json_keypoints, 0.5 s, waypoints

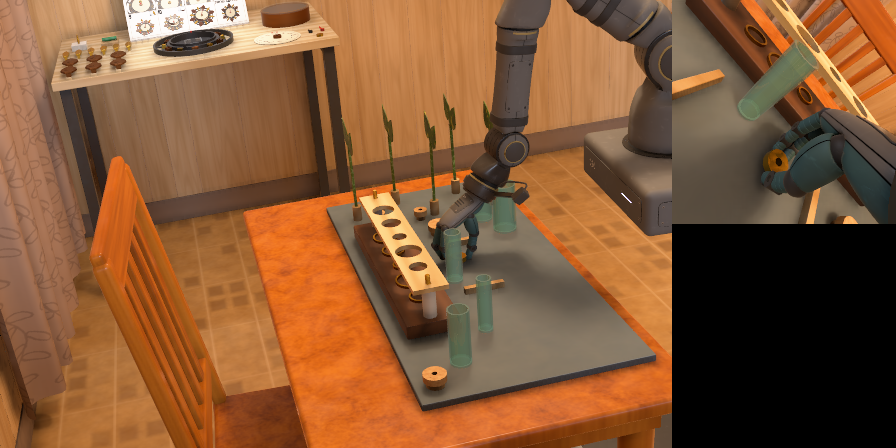R 437 -13 24, 0 0 -100, 99 14 0, 22, tips 13 20 105, 18 56 106, 3 55 105. Base. Camera 752 1483 845, -6 -90 -43, -99 12 -11
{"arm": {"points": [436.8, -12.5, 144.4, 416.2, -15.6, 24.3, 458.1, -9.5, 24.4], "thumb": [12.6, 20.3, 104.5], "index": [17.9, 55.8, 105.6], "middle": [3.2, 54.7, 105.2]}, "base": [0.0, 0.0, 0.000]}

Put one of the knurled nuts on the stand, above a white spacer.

{"arm": {"points": [435.0, -13.8, 150.9, 422.7, -15.2, 30.8, 448.0, -12.0, 30.9], "thumb": [13.6, 28.9, 102.5], "index": [17.9, 52.2, 103.5], "middle": [3.1, 50.6, 104.2]}, "base": [0.1, 0.1, 0.000]}
